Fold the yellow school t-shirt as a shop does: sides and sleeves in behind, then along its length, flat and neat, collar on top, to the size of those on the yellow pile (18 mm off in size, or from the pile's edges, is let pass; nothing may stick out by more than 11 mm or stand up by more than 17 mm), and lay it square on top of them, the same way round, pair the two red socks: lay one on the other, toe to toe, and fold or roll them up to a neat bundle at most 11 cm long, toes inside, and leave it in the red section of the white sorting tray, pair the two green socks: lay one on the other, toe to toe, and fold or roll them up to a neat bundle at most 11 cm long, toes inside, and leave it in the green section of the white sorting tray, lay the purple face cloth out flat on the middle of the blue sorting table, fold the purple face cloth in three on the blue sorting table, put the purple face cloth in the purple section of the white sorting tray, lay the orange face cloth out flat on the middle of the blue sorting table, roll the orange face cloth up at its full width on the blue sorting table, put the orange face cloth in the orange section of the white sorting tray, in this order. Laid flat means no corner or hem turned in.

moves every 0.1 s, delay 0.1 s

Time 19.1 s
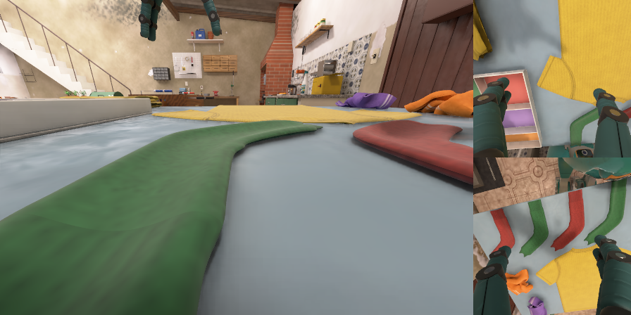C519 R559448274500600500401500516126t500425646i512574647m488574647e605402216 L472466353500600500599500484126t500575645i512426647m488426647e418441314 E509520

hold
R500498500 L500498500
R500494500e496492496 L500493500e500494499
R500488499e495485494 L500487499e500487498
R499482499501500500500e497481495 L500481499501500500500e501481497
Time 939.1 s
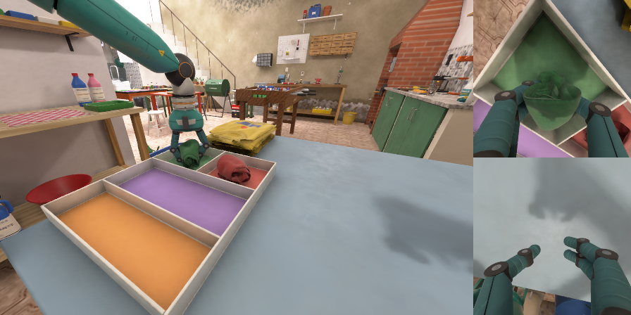C526 R574530279499600500599500485036t500473645i512526647m488526646e612452218 L466555364500600500598500521020t500519646i512482647m488482647e421459317 E529526

hold
Lt500504500i500497500m500497500
Lt500503500m500497500
hold
hold
Lt500502500i500496500m500497500
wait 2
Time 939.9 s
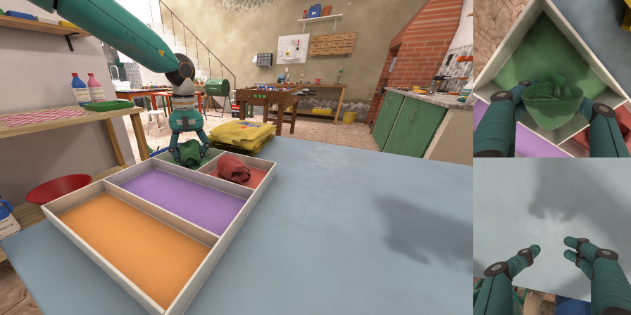C526 R574530279499600500599500485036t500473645i512526647m488526646e612452218 L466555364500600500598500521029t500524646i512478647m488478647e421459317 E529526

Li500499500
Lt500504500i500497500m500497500
Lm500497500
hold
hold
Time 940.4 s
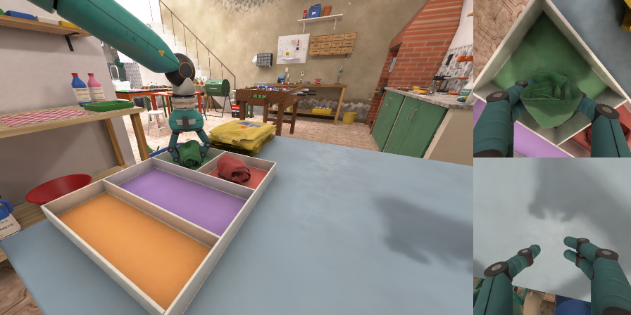C526 R574530279499600500599500485036t500473645i512526647m488526646e612452218 L466555364500600500598500521037t500528646i512474647m488474647e421459317 E529526

Lt500503500i500497500m500496500
hold
hold
Lm500499500
Lt500503500i500497500m500497500
Li500497500
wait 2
Lt500503500i500496500m500497500
hold
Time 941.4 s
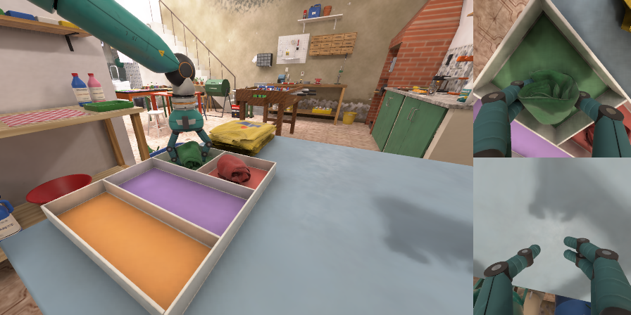C526 R574530279499600500599500485036t500473645i512526647m488526646e612452218 L466555364500600500598500521053t500535646i512465647m488466647e421459317 E529526

hold
hold
Lt500504500i500497500m500496500
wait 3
Lt500503500i500496500m500497500
Lm500497500
hold
hold
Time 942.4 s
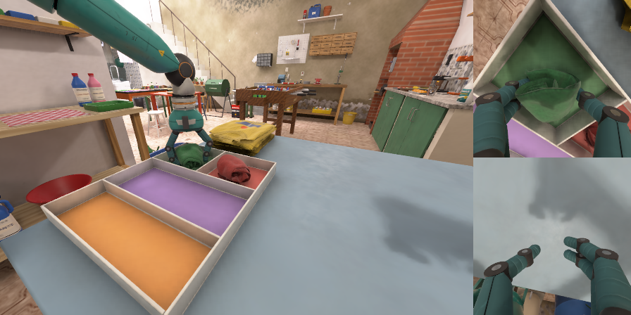C526 R574530279499600500599500485036t500473645i512526647m488526646e612452218 L466555364500600500598500521065t500542646i512459647m488459647e421459317 E529526

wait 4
L500500501t500503500i500497500m500497500
Lt500504500i500496500m500496500
L500499502t500506500i500494500m500494500
Lt500504500i500496500m500496500
L499497501t500506500i500494500m500494500
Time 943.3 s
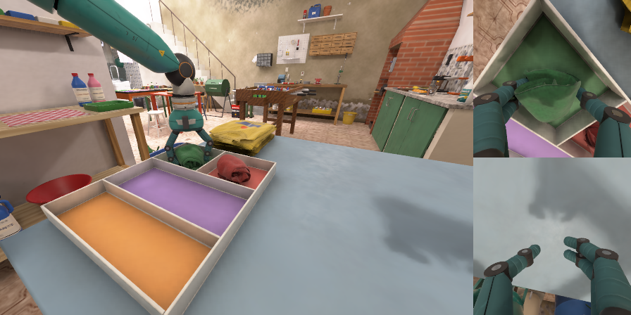C526 R574530279499600500599500485036t500473645i512526647m488526646e612452218 L466555364500600500598500521074t500546646i512455647m488455647e422459317 E529526

L499496501
L499495501t500507500i500493500m500493500
L500495500t500503500i500497500m500496500
L500494500t500507500i500493500m500493500
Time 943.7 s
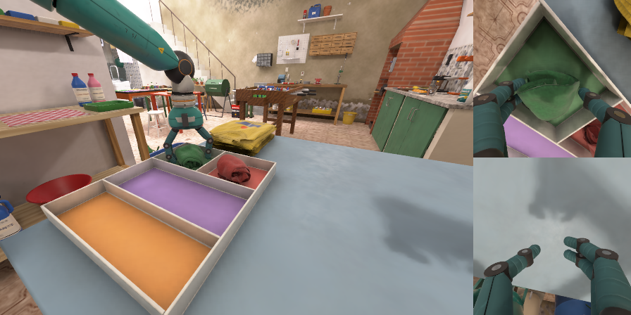C526 R574530279499600500599500485036t500473645i512526647m488526646e612452218 L466553365500600500598500521085t500552646i512450647m488450647e421459317 E529526

L500493500t500503500i500497500m500497500
L499492500t500505500i500495500m500495500
L500490500
L501487501
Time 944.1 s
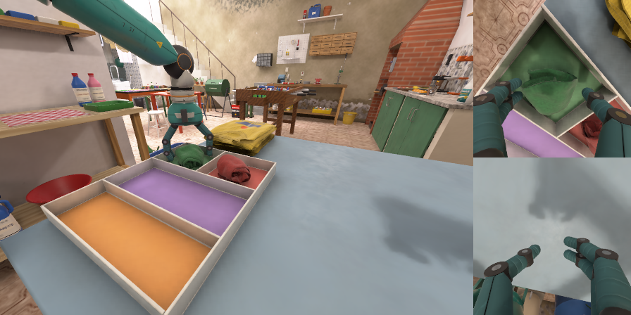C526 R574530279499600500599500485036t500473645i512526647m488526646e612452218 L466550364500600500598500521095t500557646i512445647m488445647e420457317 E529526

L501485502
L499483502
L498481503
L498480504e501489498
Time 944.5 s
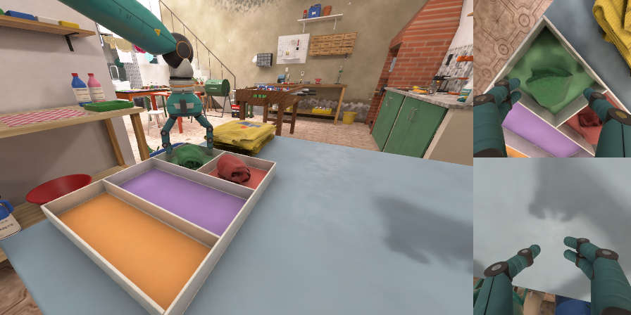C526 R574530279499600500599501485036t500473645i512526647m488526646e612452218 L466543365500600500598500521099t500559646i512443647m488442647e419453316 E529526

L498480504
L499481503
L499487502499500501500
L499492501
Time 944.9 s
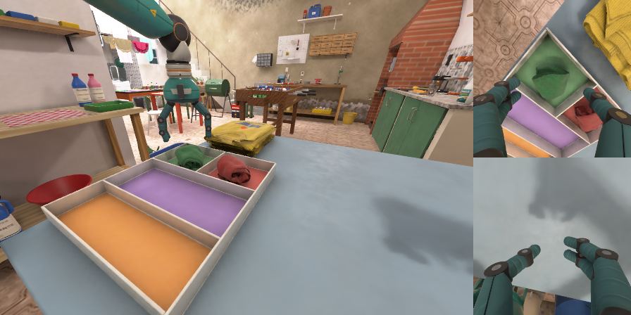C526 R574530279499600500599501485036t500473645i512526647m488526646e612452218 L465536367500600500598500521099t500559646i512443647m488442647e419450315 E529526

hold
L500500500
hold
L501500499t500495500i500503500m500503500
L503497495500503500500t500488500i500511500m500511500
